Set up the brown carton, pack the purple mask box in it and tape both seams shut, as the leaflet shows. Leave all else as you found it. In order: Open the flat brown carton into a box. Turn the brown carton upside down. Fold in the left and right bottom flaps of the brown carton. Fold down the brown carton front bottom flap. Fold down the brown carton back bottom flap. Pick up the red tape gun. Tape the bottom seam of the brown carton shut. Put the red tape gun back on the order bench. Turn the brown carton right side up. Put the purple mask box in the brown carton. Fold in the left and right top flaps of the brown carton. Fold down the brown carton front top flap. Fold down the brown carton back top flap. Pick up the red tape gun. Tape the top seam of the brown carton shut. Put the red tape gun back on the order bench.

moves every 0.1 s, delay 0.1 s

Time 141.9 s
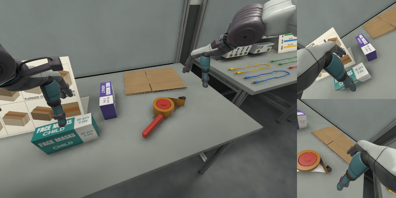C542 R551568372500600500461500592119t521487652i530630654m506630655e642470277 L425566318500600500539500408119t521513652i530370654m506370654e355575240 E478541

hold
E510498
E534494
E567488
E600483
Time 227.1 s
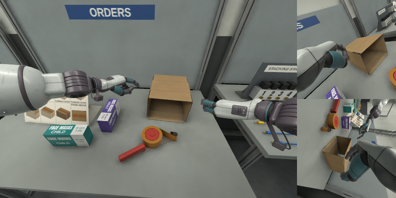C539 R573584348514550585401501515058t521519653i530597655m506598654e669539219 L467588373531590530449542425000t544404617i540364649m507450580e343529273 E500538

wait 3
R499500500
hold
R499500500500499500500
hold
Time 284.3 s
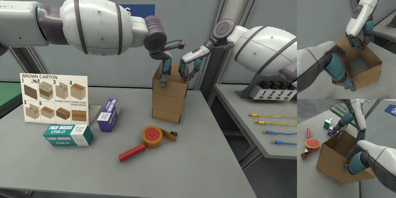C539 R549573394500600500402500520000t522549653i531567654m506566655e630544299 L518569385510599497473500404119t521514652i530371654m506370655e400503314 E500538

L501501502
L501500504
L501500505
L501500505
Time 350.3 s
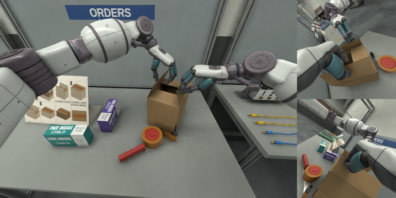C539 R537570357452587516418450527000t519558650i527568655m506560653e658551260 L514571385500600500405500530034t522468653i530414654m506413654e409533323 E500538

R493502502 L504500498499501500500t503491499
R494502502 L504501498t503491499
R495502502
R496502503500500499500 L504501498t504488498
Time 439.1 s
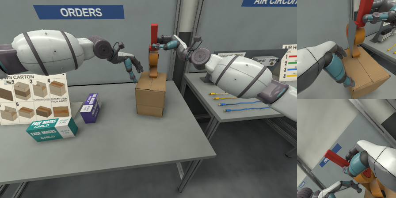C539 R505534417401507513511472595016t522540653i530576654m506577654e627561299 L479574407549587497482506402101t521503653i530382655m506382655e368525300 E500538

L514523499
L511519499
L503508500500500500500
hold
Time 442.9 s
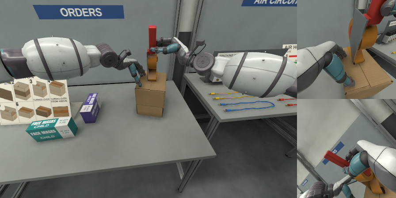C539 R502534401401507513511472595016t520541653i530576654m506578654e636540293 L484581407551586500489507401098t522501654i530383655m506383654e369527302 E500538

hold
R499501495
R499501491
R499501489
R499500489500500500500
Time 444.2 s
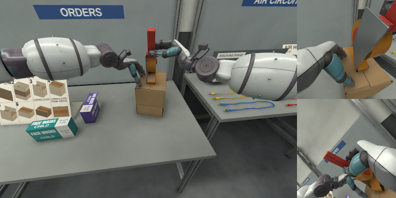C539 R501535389401507514511471595016t520541653i529576654m506579654e640533288 L484581407551586500489507401098t522501654i530383655m506382654e369527302 E500538

R498501489
R498501489
hold
hold
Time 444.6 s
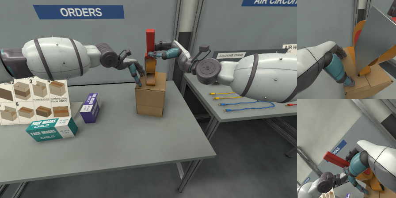C539 R500535384401507514511471595016t519541653i529576654m506579654e642531287 L484581407551586500489507401098t522501654i530383655m506382654e369527302 E500538

Rt506527490i500485495
R500501500
hold
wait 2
L491487502
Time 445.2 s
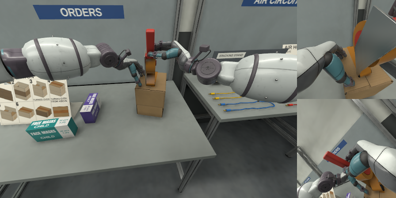C539 R500535384401507513511471595016t520541653i529576654m506579654e642531287 L484581407551586500489507401098t522501654i530383655m506382654e369527302 E500538

Rt507527490 L482472502500500499500t499494500i500505500m500505500
L481460496502501495500t500485500i500511500m500509500
L487458488503502491500t501475500i500517500m500511500e480495482
R500499500501500500500 L503510503499499502500t500503500i500499500m500500501
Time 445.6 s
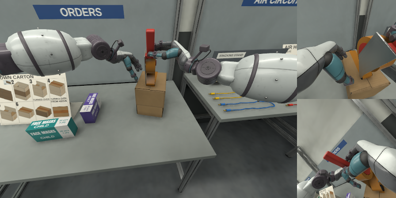C539 R500535384401507513511471595016t520541653i529576654m506579654e642531286 L478569406554584501489509401082t521492654i530391655m506389654e365525298 E500538

L508528509t500507499i500496499m499500500
Lt499508499i500498499m500502500
Ri500482494m500493497 Lt500495500i500504500m500502500
Lt501481499i500512500m500506499
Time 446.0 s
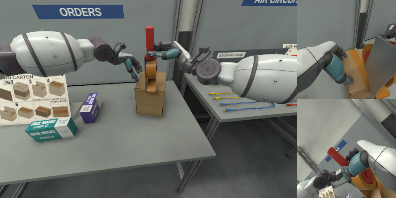C539 R500536384401507513511471595015t526541653i528578654m506574653e641532286 L479574407551586501490507401082t521493653i530391654m506390654e366526299 E500538

Rt499527490 Lt501480499i500513500m500507499
R500498499500500500500 L499498499t500503500i500501500m500501500
R501500501 L500496500500501499500t499509500i500496500m500502501
L499492498500501498500t499508500i500496500m500502500
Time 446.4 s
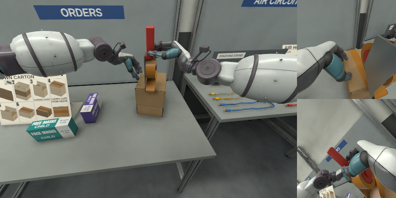C539 R500535384401507513511471595015t526541653i528578654m506574653e642532287 L479574407552586501490507401062t522481653i530401655m506396654e367526299 E500538

L498488496500501497500t500503500i500499500m500502500
Rt498527489 L496484494501501496500t500501500
L496481493501501495500
L496478493501501495500e491496492
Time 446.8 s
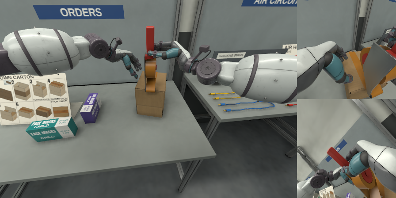C539 R500535384401507513511471595015t525541653i528578654m506574653e642532287 L479568405556583501488508401068t521487653i530398655m506398654e364526297 E500538

L495475493500501494500
Rt498527490 L494474492500502493500
L494472492501502493500
L493473491501501493500e490499490
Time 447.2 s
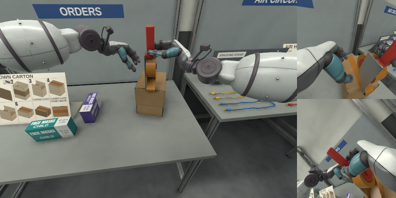C539 R500534384401507513511471595015t524541653i528578654m506575653e642531286 L477556402563578500487510401068t521487653i530398655m506398654e360524293 E500538

Rt497527490 L494473491500501493500
L495473491500502493500
L495474491500502493500t500497500i500502500m500502500
L495473491501502493500t500496500m500501500e492500491
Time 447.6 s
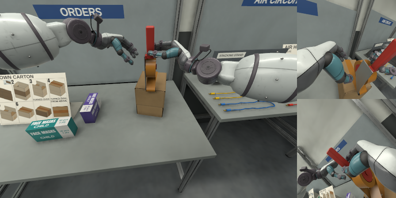C539 R500535384401507513511471595015t524541653i528578654m506575653e642531286 L475545398570571500487513402068t521487653i530398655m506398654e356525289 E500538

L495473491501502493500t500499500i500501500
Rt496527490i502481493 L501474488501502492500t500498500i500502500m500502500
L506477486500501492500t500492500i500505500m500503500
L508475486500501491500t500501500i500501500m499500500
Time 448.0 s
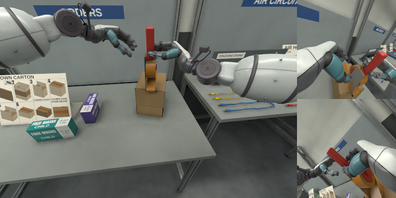C539 R500535384401507513511471595015t524541653i529578654m506575653e642532287 L475534394577563499486516402063t521484653i530400655m506400654e353526286 E500538

L508475486500502491500t500501500m500501500
L508476486501502492500t500503500i500499500e496499496
L507476486501502492500
L507476485500502491500
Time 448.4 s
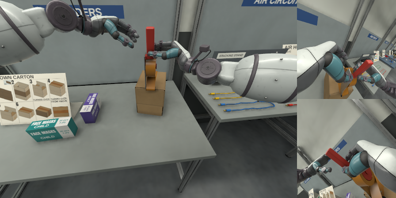C539 R500535384401507513511471595016t523540653i530577654m506575653e642531286 L478523388584554498486518403062t521483653i530401655m506401654e351526283 E500538

L507477487500501492500
L507481488500501493500
L506483490501501494500
L505487492501501495500
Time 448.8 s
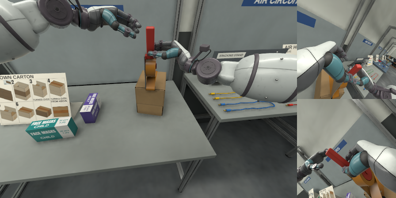C539 R500535384401507513511471595016t523540653i530577654m506575653e642531286 L481514383589546497486520403061t521483653i530401655m506401654e350526282 E500538

Rt495527490 L504490494500501496500e499498499
L503494496500501497500
L501496498
L501499499
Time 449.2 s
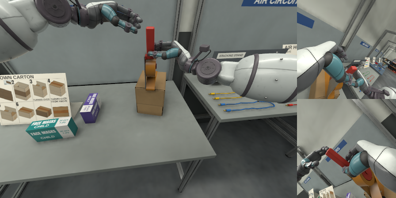C539 R500535384401507513511471595016t523540653i530577654m506575653e642531286 L483510381591540496486521403061t521483653i530401655m506401654e349526281 E500538

hold
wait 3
L501501500500500499500t500497500i500502500m500502500
L503503500500500498500t500495500i500505500m500505500
L507506500501501496500t500495500
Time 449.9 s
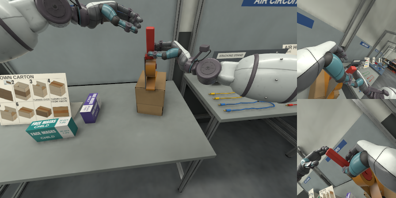C539 R500535384401507513511471595016t523540653i530577654m506575653e642531286 L483509381592540496486522403061t521483653i530401655m506401654e350526281 E500538

L509509500501501495500t500493500i500504500m500502500
L510510501501501495500t499500500i500501500m500501500
L511510501501501494500t500498500i500503500m500501500
L511510500501502494500t500501500i500499500
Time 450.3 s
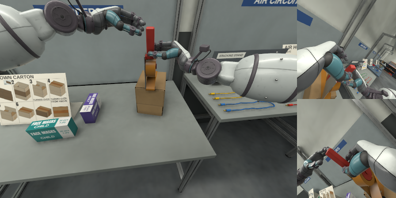C539 R500535384401507513511471595016t523540653i530577654m506575653e642531286 L487513381594534495487524404050t521476653i530407655m506406654e350530283 E500538

L512511500501502494500t500499500i500501500m500501500
L514509500t500496500i500504500m500504500
L516507499t500495500m500505500
L513503498t500499500i500501500m500501500
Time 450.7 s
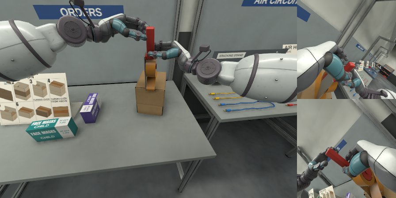C539 R500535384401507513511471595016t523540653i530577654m506575653e642531286 L491516381596527494486526404049t521477653i530407655m506407654e353536286 E500538

Rt494527490m501494498 L509502498t500494499i500504500m500502500e502492502
Lt500499500i500501500
Lt500496500i500503500
Lt500501500i500499500
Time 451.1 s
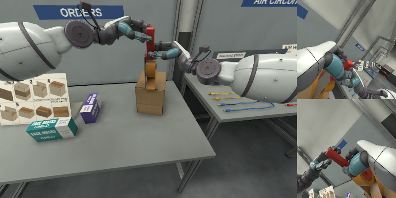C539 R500535384401507513511471595016t523540653i530577654m506575653e642532286 L496518381596527494486526404040t521472653i530412655m506410654e354534288 E500538

Lt500498500i500504500m500503500
Lt500496500i500505500m500505500
hold
Lt500496500i500505500m500505500
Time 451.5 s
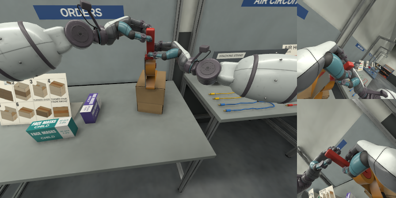C539 R500535384401507513511471595016t521540653i530577654m506576654e642532286 L496518381596527494486526404034t521469653i530416655m506414654e354534288 E500538

Lt500496500i500505500m500505500
Li500505500m500505500
Lt500496500i500505500m500505500
Lt500502500i500505500m500505500
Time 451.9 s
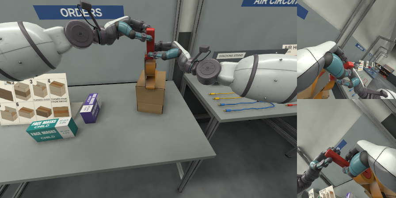C539 R500535384401507513511471595016t521540653i530577654m506576654e642532286 L496518381596527494486526404024t522465653i530422655m506420654e354534288 E500538

Li500505500m500505500
Li500500499m500505500
Lm500505500
Li500498500m500505500
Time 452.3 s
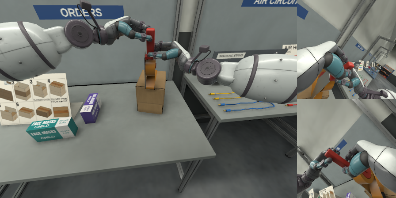C539 R500535384401507513511471595016t521540653i530577654m506576654e642532287 L496518381596527494486526404021t522467653i530426655m506425654e354534288 E500538

Rt498527490i499483494m500492497 Lt501488498i500508499m500502499
Lt502477494i500515496m500505497
Lt503469490i499520493m500508495
Li499518493m500510495
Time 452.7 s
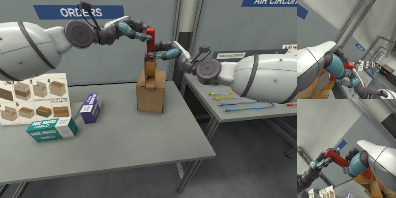C539 R500535384401507513511471595016t521540653i529576654m506576654e642532286 L496518381596527494486526404017t522465653i530427655m506427655e354534288 E500538

Lt503471490i499519492m501511495
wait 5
L501499499
hold
hold
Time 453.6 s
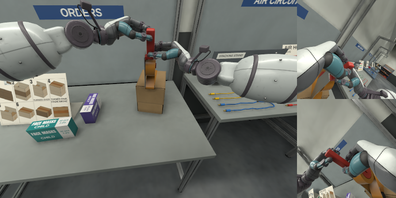C539 R500535384401507513511471595016t521540653i529577654m506576654e642532286 L496518381596527494486526404016t521464653i529427654m506427654e354534288 E500538

hold
R500500500500500500500t498520493i501489496m500493497
Rt498501501i501515500m500508500
Rt498463502i501551495m499541499
Rt500435491i500570485m500565490
Rt501426480i500562480m500567481
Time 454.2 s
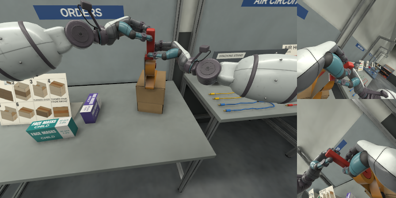C539 R500535384401507513511471595037t519534655i530594654m506588654e642532286 L496518381596527494486526404016t521464653i529427654m506427654e354534288 E500538

Rt500450479i500533484 L499498500501500499500
Rt498474482i500513491
R499500499t501489490i500508494m500510493 Lt499472490i501521492m500508496
hold
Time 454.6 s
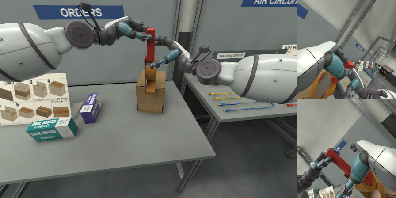C539 R500535384401507513511471595119t519460636i530654635m506654636e642532287 L496518381596527494486526404015t524464653i529426654m507429654e354535288 E500538

Rt503499498
Rt501500500i500499501m500499501
R501501500499500500500i500499501m500499501
R501502501498500500500t500504503i500496502m500497501
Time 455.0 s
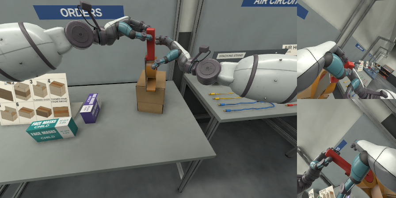C539 R500535384401507513511471595119t521456630i530660631m506660632e642532287 L496518381596526494486526404016t523464653i531427655m506428654e354535288 E500538

R502505501496500501500t500502501i500498502m500498502
R503507502494500502500t500502501i500498501m500499501
R504510503491501502500t500506504i500495503m500497502
R504512504489501503500t500501501i500500501m500500501
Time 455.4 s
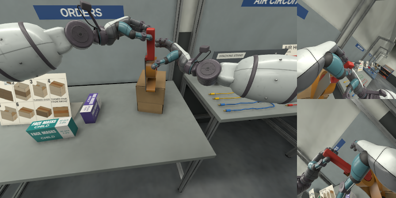C539 R501537384401507513511477597119t521458632i530657633m506657634e642532286 L496518381596526494486526404016t523464653i531427655m506428654e354535288 E500538

R504512504489501503500
R504514504488500502500m500501500
R505513504488500502500
R505514504488501503500 Lt499472491
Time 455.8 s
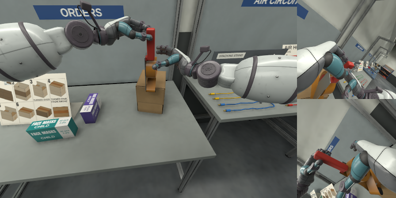C539 R502543386401505513512494599119t521460633i530657634m506657635e642529286 L496518381596526494486526404016t523464653i531427655m506428654e354535288 E500538

R505513504488501503500e498485501 Le500500500
R505513504488501503500e496480501
R505513505488501502500
R504514505488500502500e495483502
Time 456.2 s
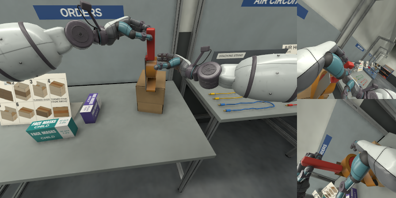C539 R504548388401502513513510599119t521459633i530657634m506657635e641524286 L496518381596526494486526404016t523464653i531427655m506428654e354535288 E500538

R504512504488500502500
R504513503488501502500e495484502
R504510503490501502500e495486502
R503509503492500502500
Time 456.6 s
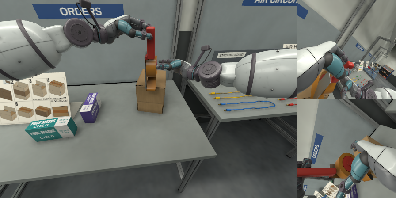C539 R506553390401500514513530595119t521459633i530657634m506657635e640518286 L496517380596526494486526404016t523464653i531427655m506429654e354534287 E500538

R503509502494500501500e496493502
R502503502497500500500
R500502500498500499500
R500500500499500500500 L500499499
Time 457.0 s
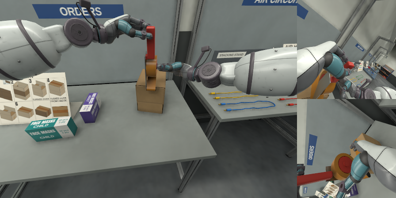C539 R507556391401499514512538591119t521459633i530657634m506657635e639515287 L496517380596527494486526404016t522464653i531427655m506428654e354534287 E500538

R500499500
hold
hold
hold
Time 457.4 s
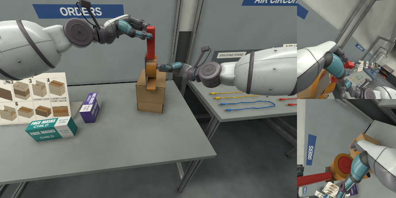C539 R508556391401499514512539591119t521459633i530657634m506657635e638515287 L496517380596526494486526404016t523464653i531427655m506429654e354534287 E500538

hold
hold
R500499499
R500499498 Lt499471490i498520492
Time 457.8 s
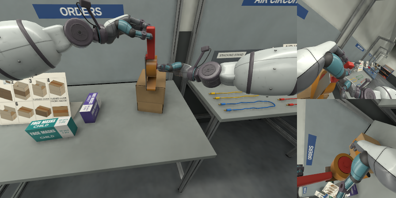C539 R507556391401500514512539591119t521459633i530657634m506657635e638514287 L496517380596526494486526404016t523464653i531427655m506428654e354534287 E500538

hold
hold
hold
R498500501t500503504i500496503m500497503
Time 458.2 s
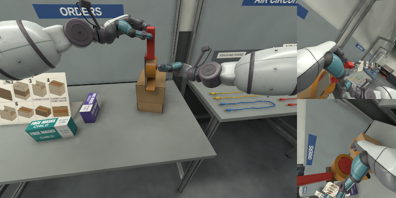C539 R507556391401500514512539591119t521459633i530657634m506657635e638514287 L496517380596526494486526404016t522464653i529427655m506429654e354534287 E500538

R497500501501499500500t500507507i500493506m500493506
R495499502502498500500t500511508i500490508m500490508
R494499503503498500500t500512508i500489509m500489509
R494499504502498499500i500489509m500489509
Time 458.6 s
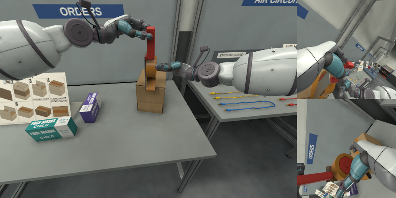C539 R506556391401499512511538592119t521468640i530648641m506649642e638516288 L496517380596526494486526404016t522464653i529427655m506429654e354534287 E500538

R494499503502498499500i500488508m500489508
R495499502502498500500t500503502
R496500501t500502501i500494503m500494503
Rt500503502i500496502m500496502
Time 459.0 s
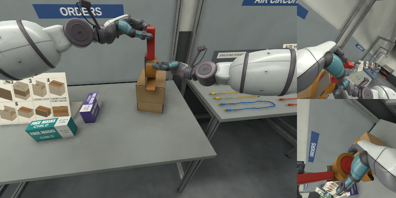C539 R503556393400500509508535593119t521476646i530636650m506637651e637520290 L496517380596526494486526404016t522464653i529427655m506429654e354534287 E500538

R499499500501500500500t500506504 Lt498472490
Rt500501500i500499500m500499500
Rt500509502i500492503m500494502
Rt500503501i500499501m500497502
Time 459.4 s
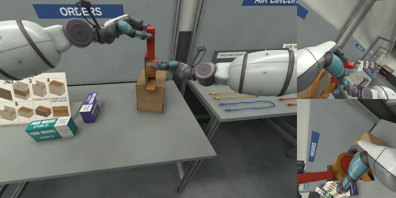C539 R503556393400500509508534594119t521480648i530632651m506634652e637521290 L496517380596526494486526404016t522464653i529427655m506428654e354534287 E500538

Rt500502502i500499502m500496502
Rt500500502i500500501m500496501
Rt500503502i500497501m500495500
Rt500505502i500496501m500495500
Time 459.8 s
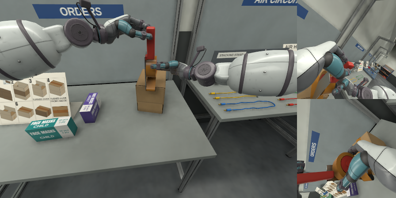C539 R503556393400500509508534594119t521483650i530631653m506629655e637521290 L496517380596526494486526404016t521464653i529427655m506428654e354534287 E500538

Rt500506502m500496500
Ri500496501m500495500
Rt500503501i500493501m500495500
Rt500504501m500495500
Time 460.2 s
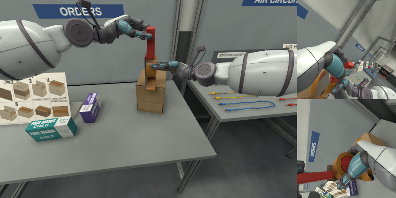C539 R503556393400500509508534594114t521489653i529625655m506622655e637521290 L496517380596526494486526404016t521464653i529427655m506428654e354534287 E500538

Rt500506501i500501500m500499500
Rt500511503i500497501m500497500
Rt500521503i500488502m500493500
Rt500529504i500478503m500488500
Ri500481502
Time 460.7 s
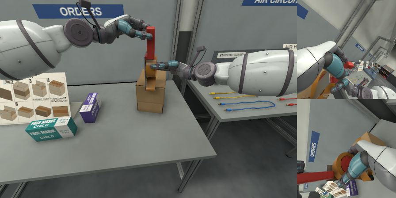C539 R503556393400500509508534594106t521494654i529621655m506620654e637521290 L496517380596526494486526404016t521464653i529427655m506428654e354534287 E500538

Rt501527502i500481502m500487500
hold
hold
hold
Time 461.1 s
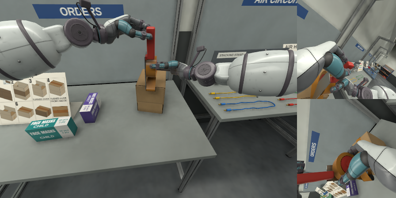C539 R503556393400500509508534594101t522497654i530619655m506619655e637521290 L496517380596526494486526404016t521464653i529427655m506428654e354534287 E500538

hold
hold
L500500500500500500500
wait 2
L500499499
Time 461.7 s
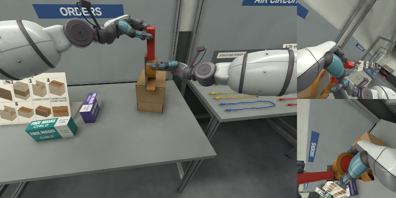C539 R503556393400500509508534594101t522498654i530619655m505619655e637520290 L496517380596526494487525404016t521464653i529427655m506428654e354533287 E500538

L500500500500500500500
L500500500
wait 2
Lt498480494i500515494m500506497
Lt499494499i500504499m500502500
Rt499525502m501488500 Lt500501500i500499500m500499500
hold
Li500499500m500499500
Lt500500499i500499500m500499500
Lt500502500i500496500m500496500
